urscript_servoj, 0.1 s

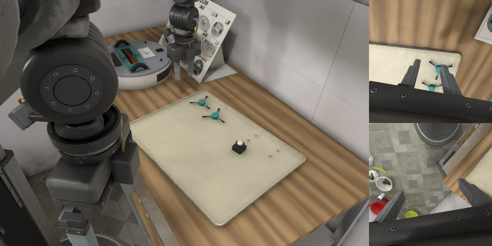R joints 107 25 -98 143 -77 8 -152, 349 -168 335, 0 0 -100, 0 100 0, 110. L joints 86 79 -124 106 -54 -11 65, 335 541 119, 0 0 -100, 76 65 0, 42. Torso joints 882. Base. Camera 478 -370 668, -12 76 -64, 99 16 0
servoj([1.8644, 0.4331, -1.7059, 2.5018, -1.3499, 0.1482, -2.6450]) # right
rq_move(0) # right
servoj([1.5075, 1.3780, -2.1585, 1.8588, -0.9429, -0.1844, 1.1337]) # left
rq_move(158) # left
set_torso([0.882])
set_base([0.000, 0.000, 0.0000])

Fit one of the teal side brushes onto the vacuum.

servoj([1.8640, 0.4336, -1.7060, 2.5008, -1.3498, 0.1486, -2.6464]) # right
servoj([1.4765, 1.2460, -2.1285, 1.7667, -0.9377, -0.1461, 1.1983]) # left
set_base([0.000, 0.000, -0.0003])
